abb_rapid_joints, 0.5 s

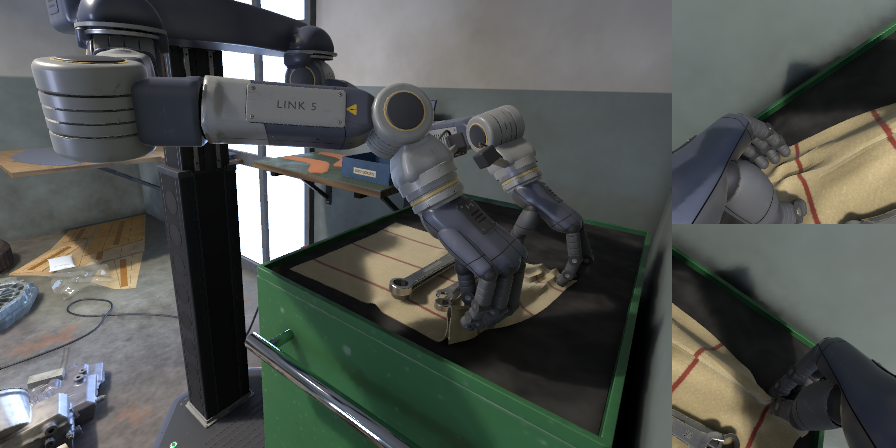R joints 23 82 -89 69 56 -60 56, 658 -82 995, 1 8 -100, 100 0 1, 0, tips 14 40 125, 23 51 126, 4 50 125, -13 47 121, -28 49 109. L joints 24 65 -64 66 38 -66 37, 677 130 975, 2 -9 -100, -100 0 -2, 48, tips 14 -15 124, 21 -78 125, 4 -78 125, -12 -79 122, -28 -81 110. Torso joints 629. Base. Camera 771 -475 1233, -61 71 -34, 75 66 3
T_ROB_R: MoveAbsJ [22.9,82.5,-89.5,69.0,55.8,-60.0,55.7], vmax, fine, tool0;
T_ROB_R: g_MoveTo 0.0;
T_ROB_R: Set_thumb [14.3,40.2,125.3];
T_ROB_R: Set_index [23.0,51.0,125.9];
T_ROB_R: Set_middle [3.7,50.5,125.3];
T_ROB_R: Set_ring [-12.5,47.3,121.1];
T_ROB_R: Set_little [-27.8,48.9,108.7];
T_ROB_L: MoveAbsJ [23.8,64.6,-64.0,65.7,38.1,-66.0,36.5], vmax, fine, tool0;
T_ROB_L: g_MoveTo 48.2;
T_ROB_L: Set_thumb [14.4,-14.9,124.2];
T_ROB_L: Set_index [20.9,-78.2,125.5];
T_ROB_L: Set_middle [4.0,-78.2,125.0];
T_ROB_L: Set_ring [-12.3,-79.1,121.8];
T_ROB_L: Set_little [-27.8,-80.6,109.6];
Set_torso [629.3];
Set_base [0.0,0.0,0.0];

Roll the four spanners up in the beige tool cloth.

T_ROB_R: MoveAbsJ [22.8,82.4,-89.4,68.8,55.8,-60.0,55.6], vmax, fine, tool0;
T_ROB_R: Set_thumb [16.8,63.3,116.1];
T_ROB_R: Set_index [20.1,37.4,120.6];
T_ROB_R: Set_middle [4.3,45.4,122.9];
T_ROB_R: Set_ring [-12.6,47.2,121.1];
T_ROB_R: Set_little [-27.7,48.9,108.7];
T_ROB_L: MoveAbsJ [24.3,64.0,-64.2,66.7,37.7,-66.2,36.9], vmax, fine, tool0;
T_ROB_L: g_MoveTo 26.5;
T_ROB_L: Set_thumb [16.4,-34.4,121.1];
T_ROB_L: Set_index [20.9,-68.0,123.5];
T_ROB_L: Set_middle [4.1,-73.3,124.0];
T_ROB_L: Set_ring [-12.3,-73.1,121.8];
T_ROB_L: Set_little [-27.8,-74.6,109.6];
Set_base [0.0,-0.1,0.0];
